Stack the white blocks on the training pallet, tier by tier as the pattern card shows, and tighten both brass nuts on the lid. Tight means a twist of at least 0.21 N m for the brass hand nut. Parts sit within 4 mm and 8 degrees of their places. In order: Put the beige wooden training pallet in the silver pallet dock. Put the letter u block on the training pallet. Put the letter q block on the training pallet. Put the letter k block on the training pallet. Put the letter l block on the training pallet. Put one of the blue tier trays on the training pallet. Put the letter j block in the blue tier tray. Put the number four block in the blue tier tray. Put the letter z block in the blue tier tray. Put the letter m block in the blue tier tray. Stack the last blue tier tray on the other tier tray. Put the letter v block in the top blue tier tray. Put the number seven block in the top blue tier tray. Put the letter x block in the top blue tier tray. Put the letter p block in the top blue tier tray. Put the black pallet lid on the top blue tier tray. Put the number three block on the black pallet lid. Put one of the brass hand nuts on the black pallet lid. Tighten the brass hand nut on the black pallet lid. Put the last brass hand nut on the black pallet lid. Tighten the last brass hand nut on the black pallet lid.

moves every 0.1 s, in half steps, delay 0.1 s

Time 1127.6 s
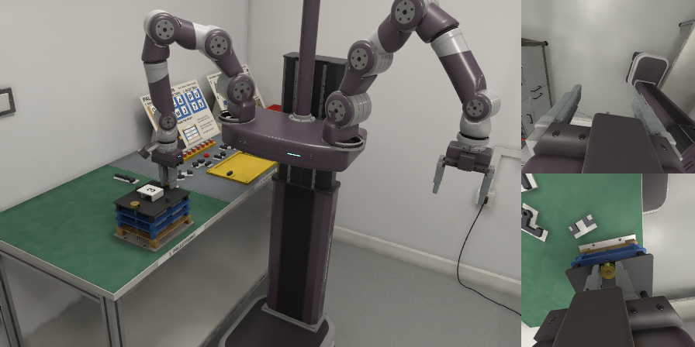C526 R428674578500600499587500450027e428547578 L625629491500600500412500548094e590525528

hold
R500500500500500500514
R500500500500500500511
hold
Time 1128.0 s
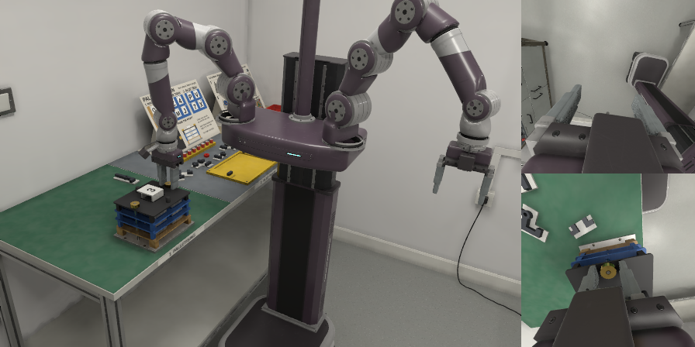C526 R428674577500600500586500450038e428547578 L625629491500600500412500548094e590525528

hold
R500498502500496500500
R501498502500486500500
R501500502500472500500
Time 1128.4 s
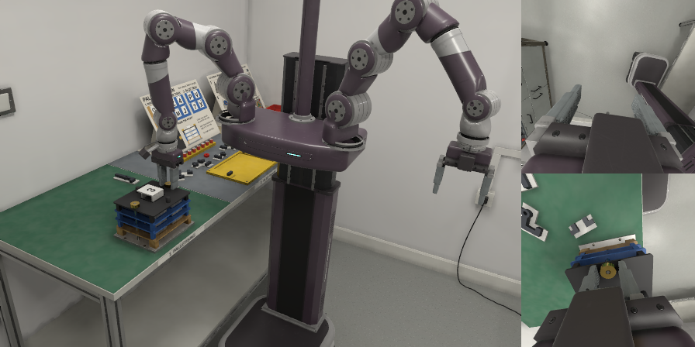C526 R428674577500600500588500452038e428547578 L625629491500600500412500548094e590525528

R500500502500452500500
R498498500500434500500
R498498500500416500500
R500500502500402500500
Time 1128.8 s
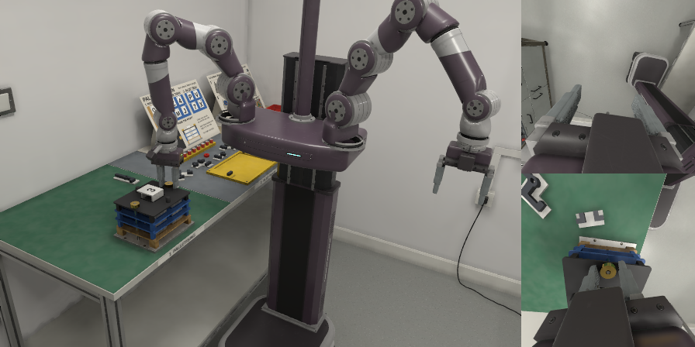C526 R428674577500600500600500490038e429547578 L625629491500600500412500548094e590525528

R501500502500396500500
R501498502500396500500
R500498502500396500500
R500500502500394500500
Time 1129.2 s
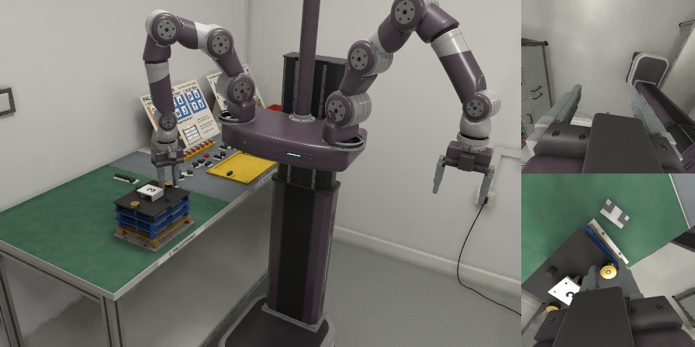C526 R428674578500600500578500562038e430547579 L625629491500600500412500548094e590525528

R500500502500396500500
R500500502500396500500
R500498500500394500500
R500498500500396500500e504500501
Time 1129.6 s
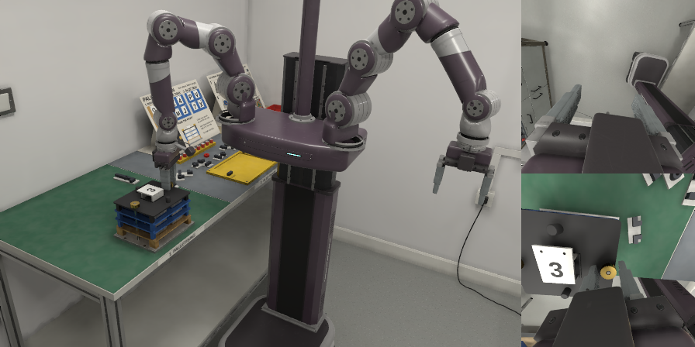C526 R428674578500600500512500599038e430547579 L625629491500600500412500548094e590525528

R500500500500396500500
R500500502500396500500
R500498502500396500500e513500505
R500498502500396502500
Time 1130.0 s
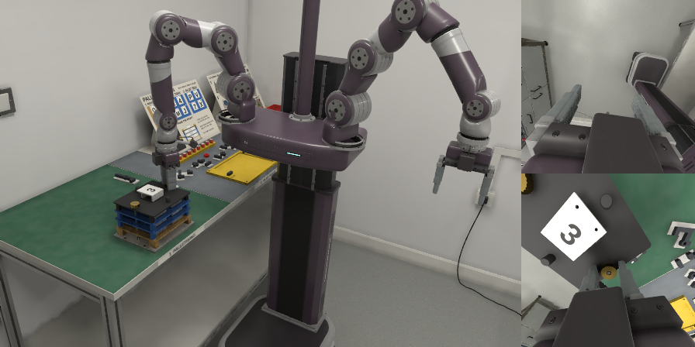C526 R428674578500600500431500572038e433547580 L625629491500600500412500548094e590524528

R500498500500396502500
R500498500500394500500
R500498500500396500500
R500500502500396500500
